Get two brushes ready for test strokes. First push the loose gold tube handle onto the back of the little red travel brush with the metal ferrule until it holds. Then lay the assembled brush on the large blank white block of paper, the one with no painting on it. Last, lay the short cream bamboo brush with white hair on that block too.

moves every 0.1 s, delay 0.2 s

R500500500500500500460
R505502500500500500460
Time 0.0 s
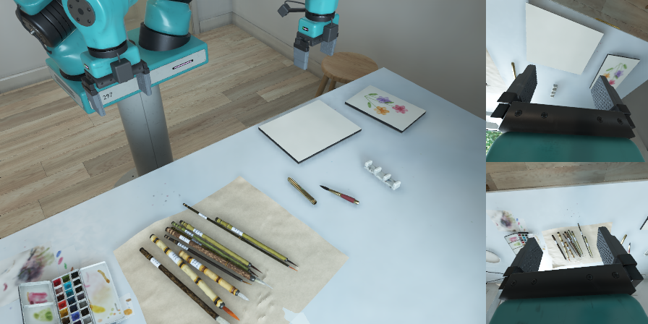C544 R437610409500600500574500567094 L544621472500600500574500567094

R513505500499500499460
R522510500498501498460
R530514500497501498460
R539518500497501497463
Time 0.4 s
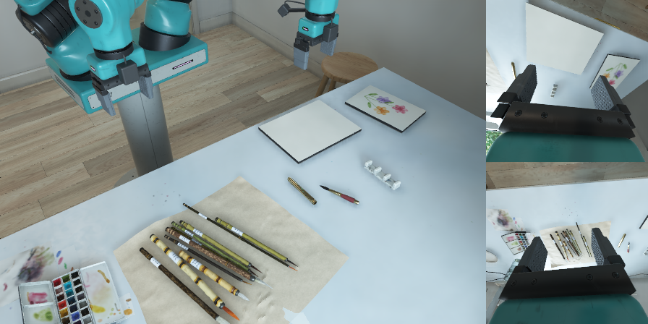C544 R442612409501600499575500567067 L544621472500600500574500567094

R546520499496502496500
R549520499496502496500
R550521500496502497500
R551523500496502496500
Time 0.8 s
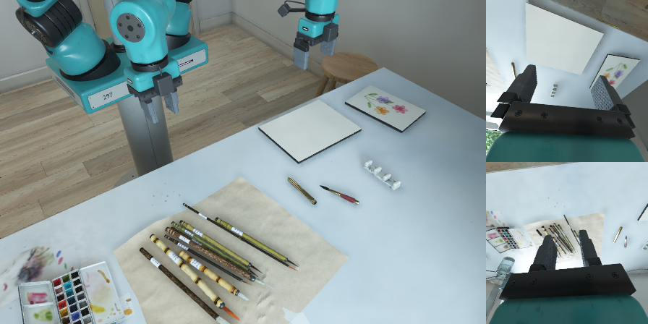C544 R458620409505600494576500565036 L544621472500600500574500567094

R552524499495502496500
R551523498495502496500
R552523499495501496500
R551522499495501496500
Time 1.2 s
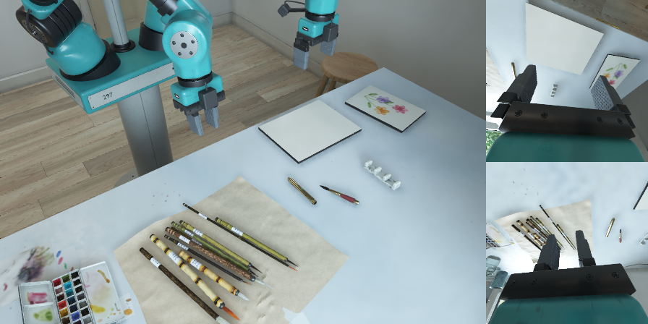C544 R480629409510599488578500563030 L544621472500600500574500567094

R551521500496502496500
R551521500496502496500
R551522500495502496500
R547523499495502496500
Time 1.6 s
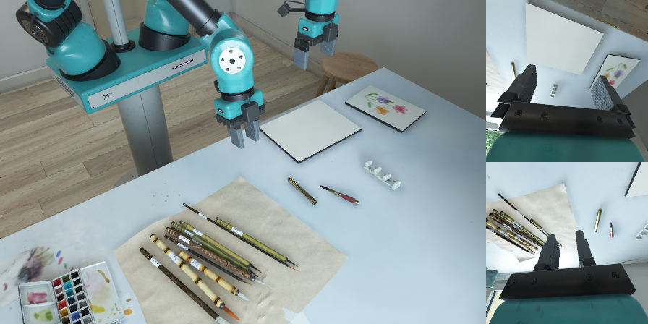C544 R503639409514597481579500561030 L544621472500600500574500567094

R545525499496501497500
R538526497496501497500
R531526495
R522524493498501498500
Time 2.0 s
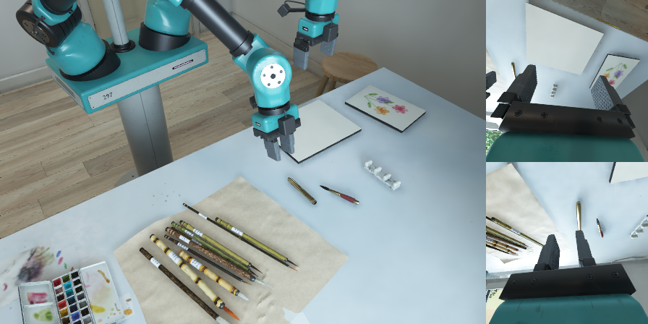C544 R524651409518595474581500559030 L544621472500600500574500567094

R516523493
R510519494499500499500
R505515494
R502509496
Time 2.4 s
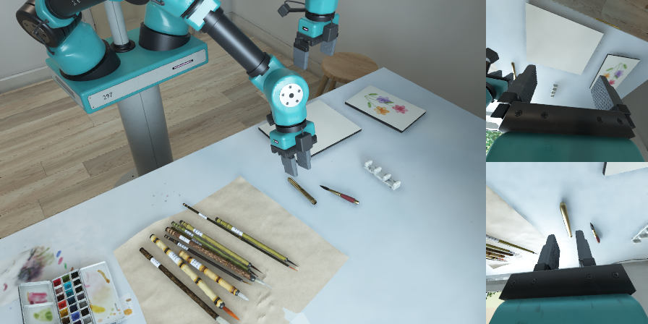C544 R532661407520594473581500558030 L544621472500600500574500567094

R501503498
hold
hold
R500505499
R501509497
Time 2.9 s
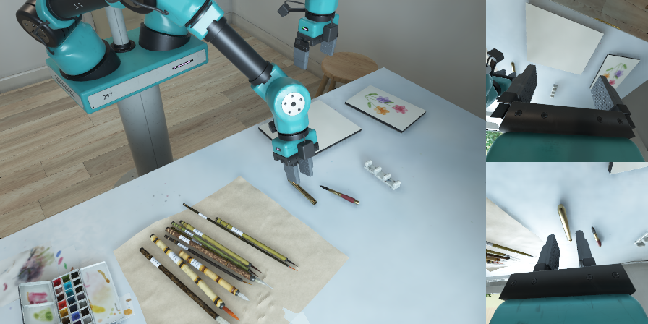C544 R532663406520594472581500558030 L544621472500600500574500567094

R501513496500501500500
R502514496
R503513496
R503511496
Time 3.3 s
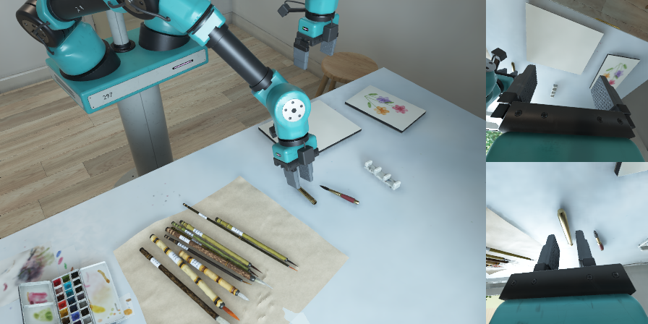C544 R533667404520594472582500557030 L544621472500600500574500567094

R502509496
R502506497
R501504499
hold
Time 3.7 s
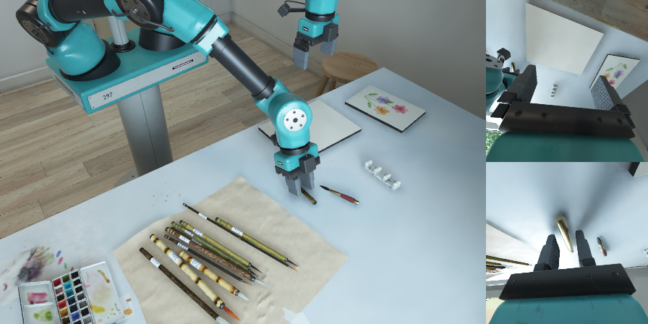C544 R534672403520594472582500557030 L544621472500600500574500567094

R500502500500500500470
hold
hold
hold
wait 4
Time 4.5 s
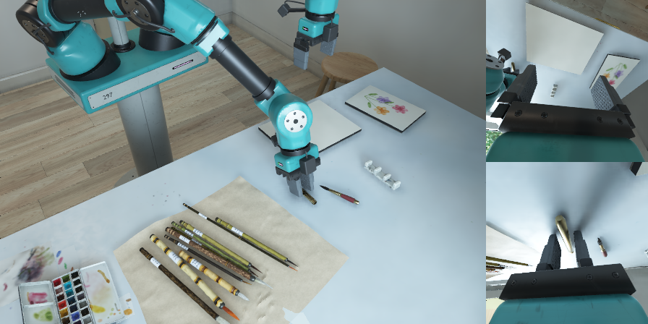C544 R534672403520594472582500558016 L544621472500600500574500567094

hold
hold
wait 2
R499494502500498500500 L501502494499499499460
R498486503500496500500 L502505487499499499460
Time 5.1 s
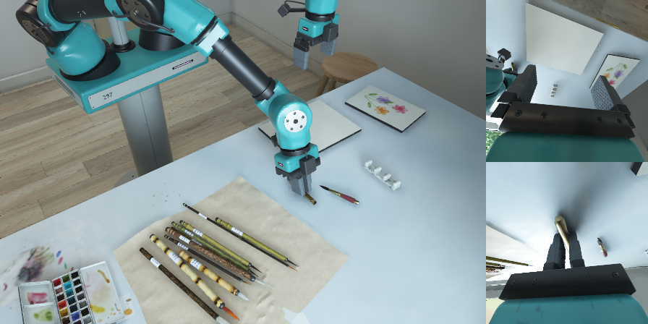C544 R534672403520594472582500557011 L544621472500600500574500567094

R494477504500493500500 L503508480498499498460
R488473505500489500500 L504511474497498497460
R480478505500486500500 L504513467496497497460
R474487504501483500500 L506516463496497496466
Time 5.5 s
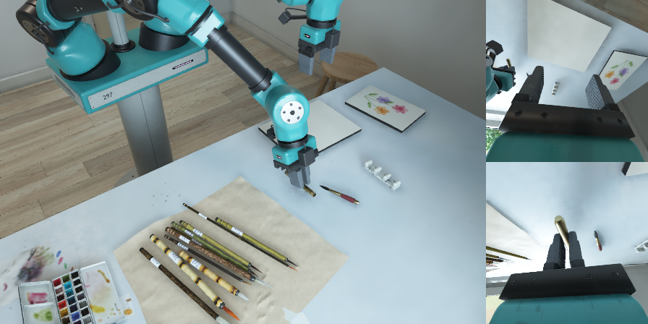C544 R532665404522594474577500564011 L545624465502600498573500569068

R470493503501482500500 L506517460495496495500
R469496504500482500500 L506517459495496495500
R469498503500482500500 L507517458495496495500
R470499503500482500500 L507517459495496495500
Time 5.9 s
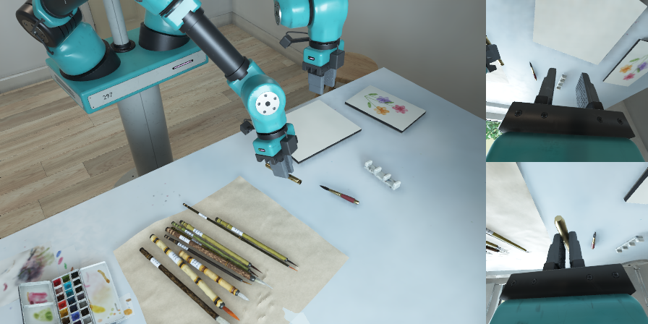C544 R521659406528594480558500581011 L547631449509599492569500572032

R469499503500481501500 L507517457495496495500
R468499503501482501500 L506517457495497495500
R467499503501482500500 L506518456495497494500
R467500503500482500500 L507518457495496494500
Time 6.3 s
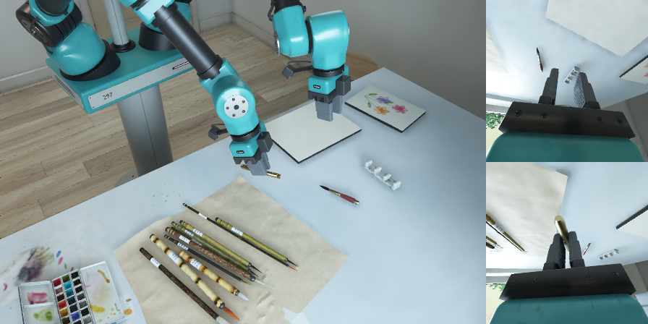C544 R507659407532594488533500594011 L551638431516598486565500576029

R467500503500481500500 L508519460496496495500
R467499502500482501500 L508519463496497495500
R469499502500483501500 L508520467496498496500
R473498502500484501500 L508520472497498496500
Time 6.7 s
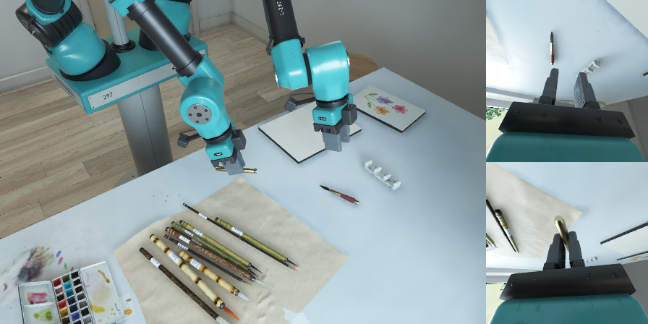C544 R493658408535594498506500600011 L554646413524595482560500580029

R476498501500485500500 L508521478498498497500
R479498502500487500500 L507520483498499498500
R483499502501490501500 L507519488
R486499501501492501500 L505516492499499499500
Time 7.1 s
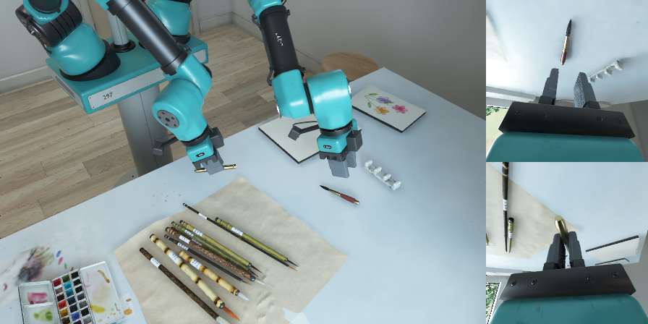C544 R480658409534594506481500598011 L558656401529593479558500581029

R489499501500493500500 L504512495
R492500501500495500500 L503510497
R496500501 L503506499
hold
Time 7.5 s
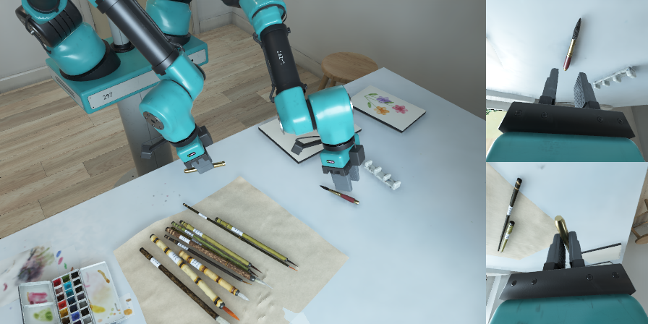C544 R475657409533594510472500596011 L559662398530593478557500582029

hold
hold
L501504499500501500500
L502509497
L504513496500501500500
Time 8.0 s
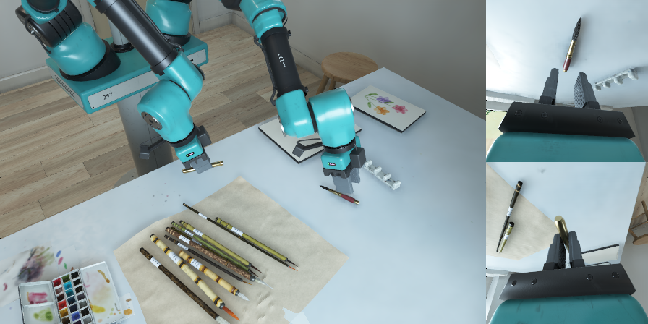C544 R475657409533594510471500596011 L560663398530593478558500582029

L505514496
L505514497500501500500
L504511497
L503508497
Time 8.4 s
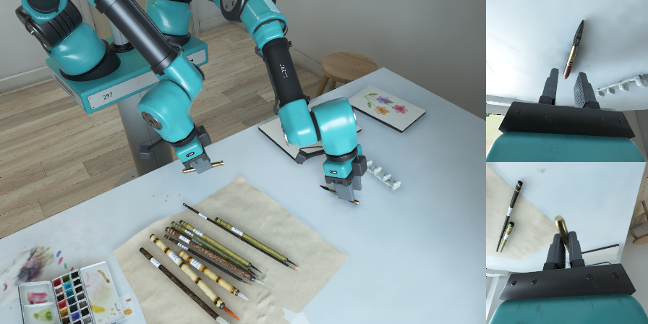C544 R475657409533594510471500596011 L562668397530593478559500581029

L502507498
hold
hold
L500501500500500500471
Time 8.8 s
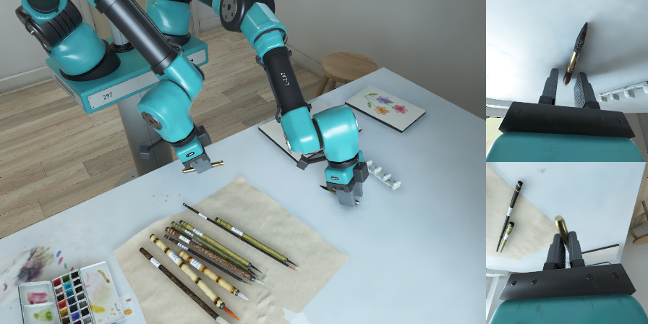C544 R475657409533594510471500596011 L563672396530593478559500581029

hold
hold
hold
L500501500
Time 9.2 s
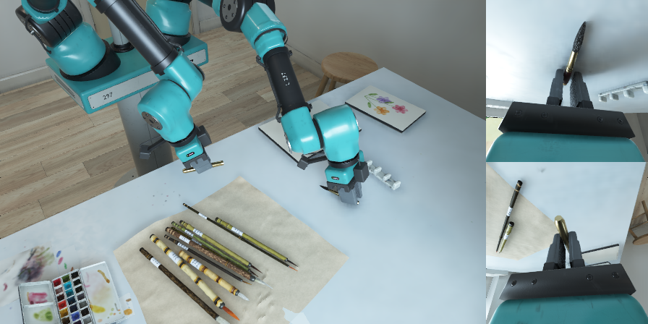C544 R475657409533594510471500596011 L563672396530593478559500581011

hold
L500501500
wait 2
L499492501500502500500
L497483502500505500500
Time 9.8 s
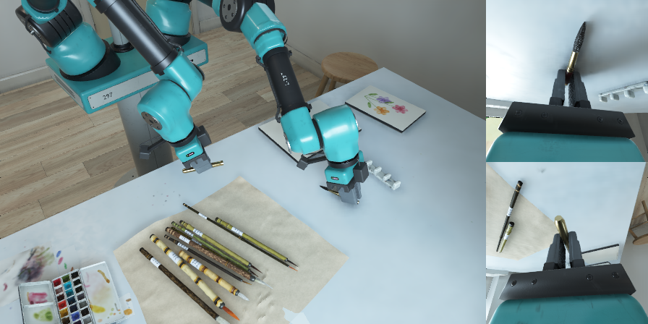C544 R475657409533594510471500596011 L563672396530593478559500581010

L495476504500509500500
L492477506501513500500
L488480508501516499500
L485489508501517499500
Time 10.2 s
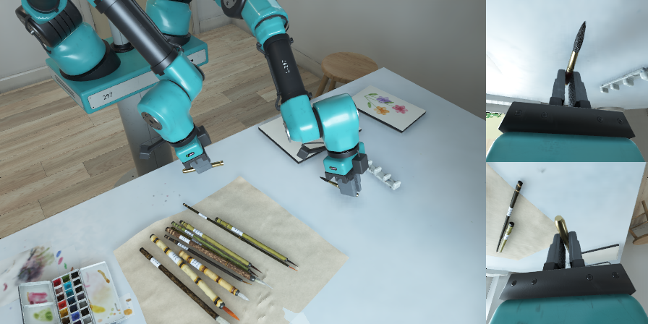C544 R475657409533594510471500596011 L561663398527593474569500572010

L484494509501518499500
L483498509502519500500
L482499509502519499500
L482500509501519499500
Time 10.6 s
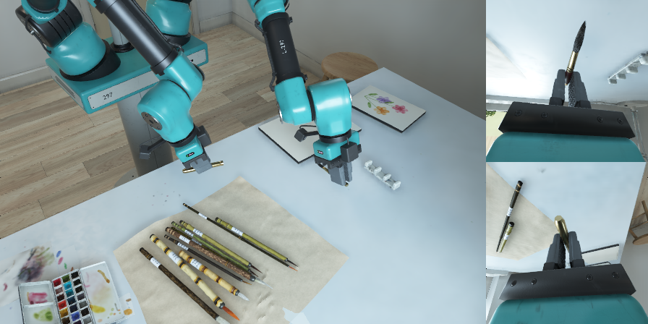C544 R475657409533594510471500596011 L555660401522593470584498554010

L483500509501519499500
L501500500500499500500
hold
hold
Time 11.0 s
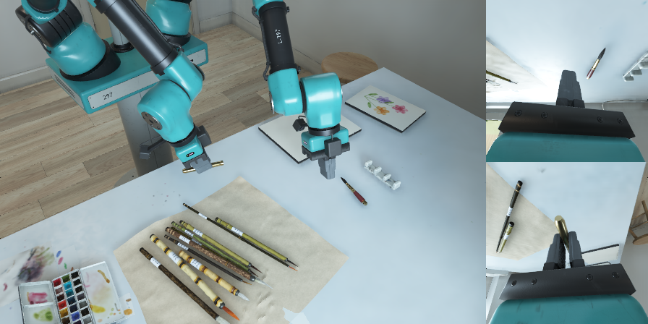C544 R475657409533594510471500596011 L548660404516593467595495532000

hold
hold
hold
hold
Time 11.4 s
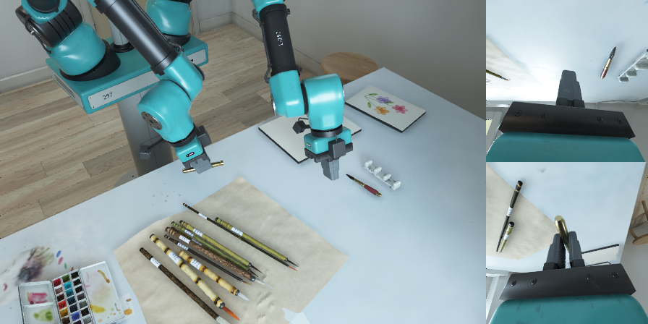C544 R475657409533594510471500596011 L550660403518593468592496539000

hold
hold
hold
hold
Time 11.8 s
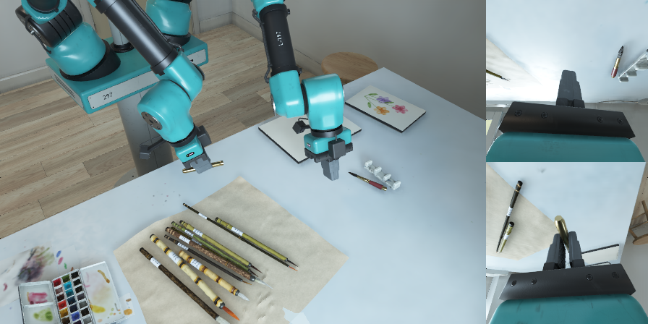C544 R475657409533594510471500596011 L550660403518593468592496539000

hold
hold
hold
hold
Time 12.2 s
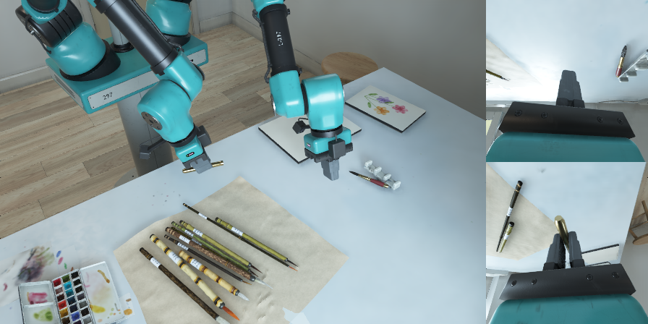C544 R475657409533594510471500596011 L550660403518593468592496539000

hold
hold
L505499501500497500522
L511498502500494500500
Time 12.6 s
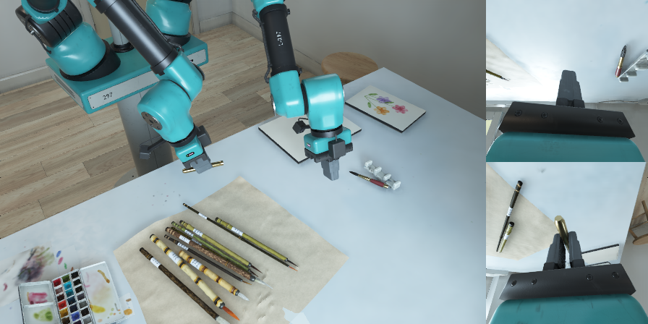C544 R475657409533594510471500596011 L550660403518593468592496539000

L517498504500491501500
L522497506499488501500
L527496507499485501500
L530495508499482501500
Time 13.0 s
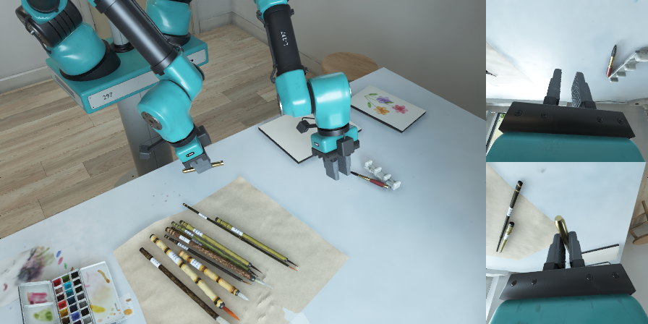C544 R475657409533594510471500596011 L557659405521593470586497550022

L530497509499482501500
L529497509499484500500
L526500507499486500500
L523503505499487500500
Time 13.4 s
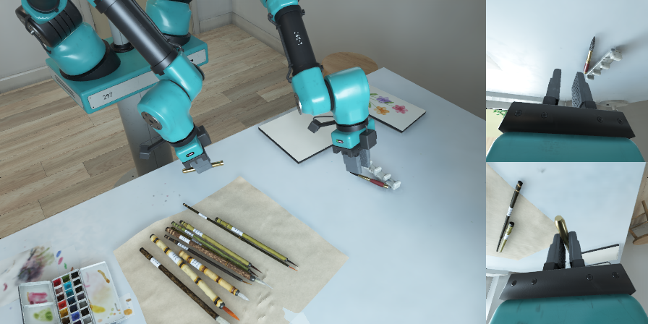C544 R475657409533594510471500596011 L570657409527593475571499571022

L521508503499490500500
L517511501500493500500
L511512499500496500500
L505510498
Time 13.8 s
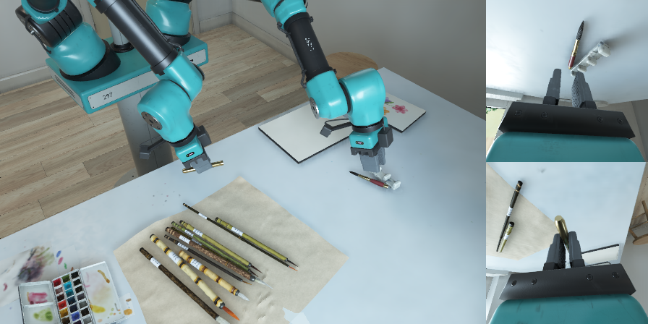C544 R475657409533594510471500596011 L578659410530593478560500580022

L502506499
hold
hold
L501503499500501500500
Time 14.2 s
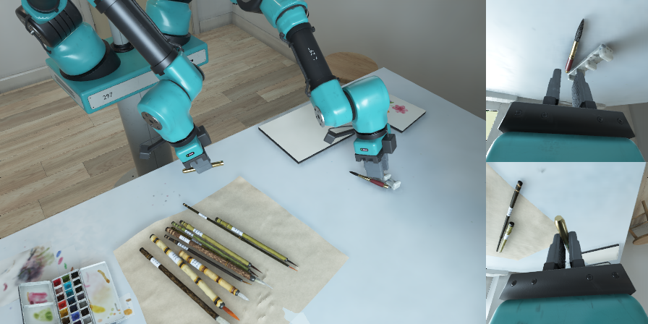C544 R475657409533594510471500596011 L580663410530593478558500582022

L502506498500503500500
L503511497500505500500
L504513497500505500500
L504516497500503500500
L504514496
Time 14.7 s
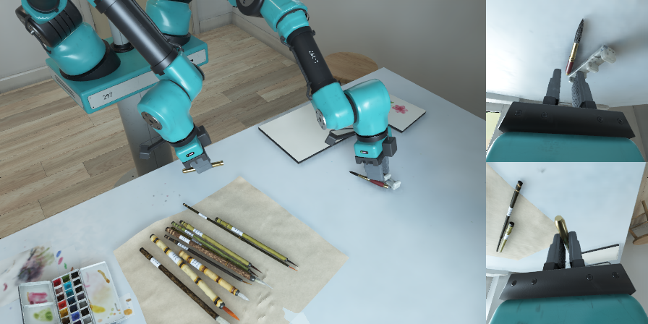C544 R475657409533594510471500596011 L581666409529593477562500579022

L503512497
L501514499
L501515500
L501515500500501502478
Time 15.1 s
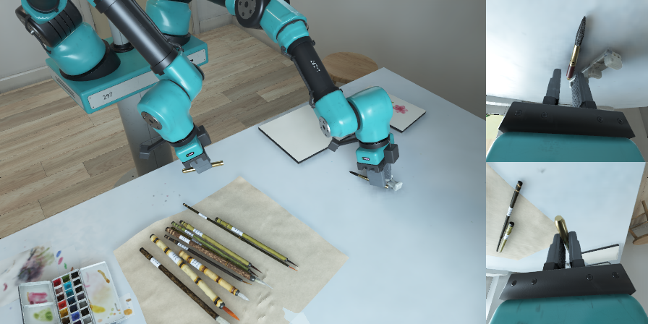C544 R475657409533594510471500596011 L583669408530592476563499578022

hold
hold
hold
hold
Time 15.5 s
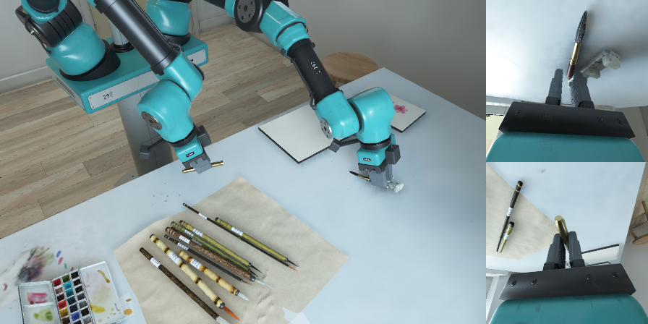C544 R475657409533594510471500596011 L584669408530592477563499577009

hold
hold
L499513501
hold
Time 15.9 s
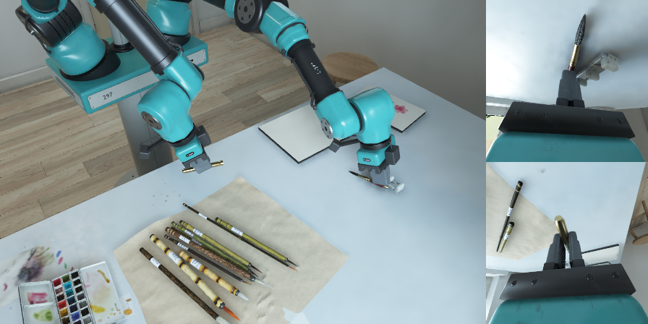C544 R475657409533594510471500596011 L583669407529593476564500577000

hold
L499507501
L499501501
L499496502
L498492503500499500522
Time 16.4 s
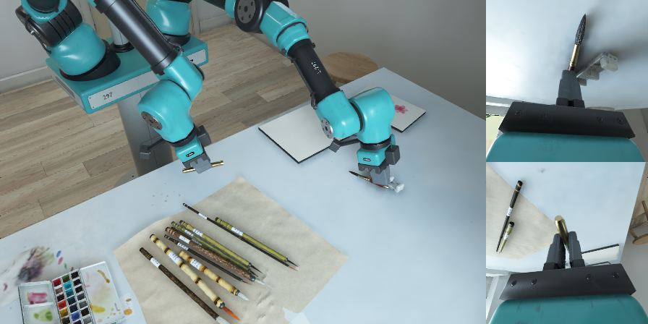C544 R475657409533594510471500596011 L583669407529593476564500577000

L495491505
L491494506500498500500
L490496507500497500500
L490496508
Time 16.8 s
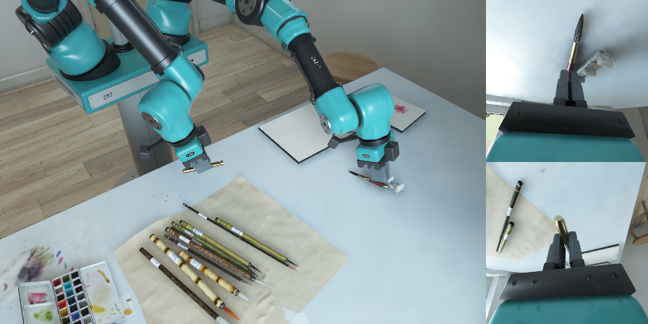C544 R475657409533594510471500596011 L582667409529593477563500578007

L492497507500498500500
L494498505
hold
hold
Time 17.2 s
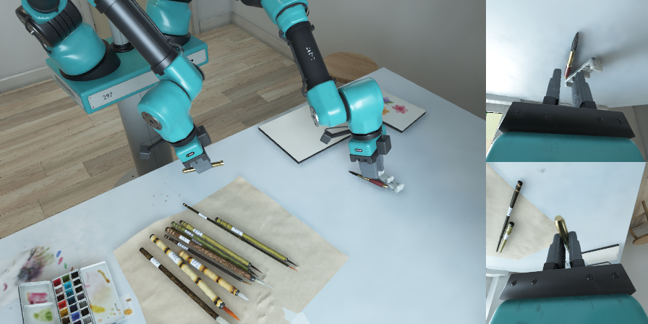C544 R475657409533594510471500596011 L578665412530593478560500580022

hold
L498502501500501500500
L496504503500503500500
L496507502500504500500
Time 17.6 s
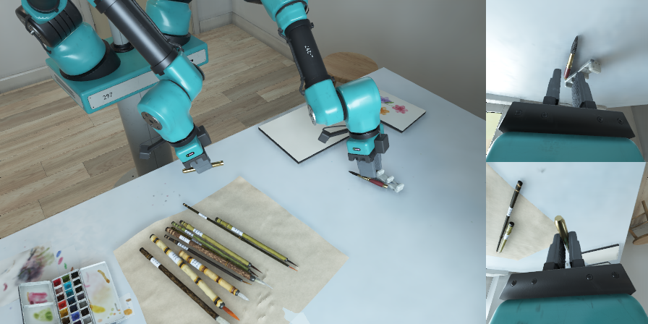C544 R475657409533594510471500596011 L577665412530593478560500580022

L497510501500504500500
L499512499
L501511498
L502508498
